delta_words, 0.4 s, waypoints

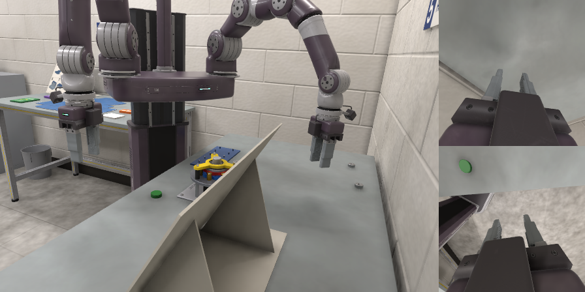R -324 262 703, 0 100 0, -30 0 -95, 50. L 305 292 808, -2 100 1, -26 -1 97, 40. Base. Camera 409, 1 31 95, 100 -4 0

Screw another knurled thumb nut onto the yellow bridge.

L right 93 down 45 away 45 ccw 30 tipright 1 B500500500
